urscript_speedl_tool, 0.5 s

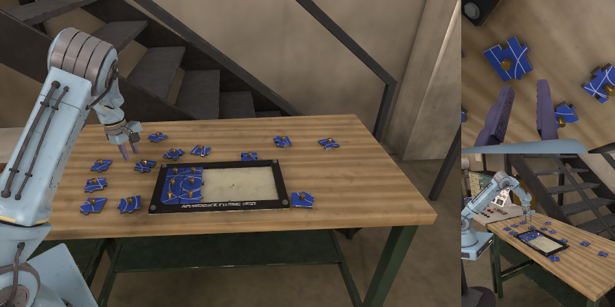R -346 526 789, 12 99 -6, -47 0 -88, 30. Base. Camera 594, -2 56 83, 100 3 0

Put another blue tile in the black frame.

speedl(in_tool([-0.201, 0.057, 0.009, 0.06, -0.25, -1.09]), a=5)
rq_move(148)
set_base([0.000, 0.000, 0.000])
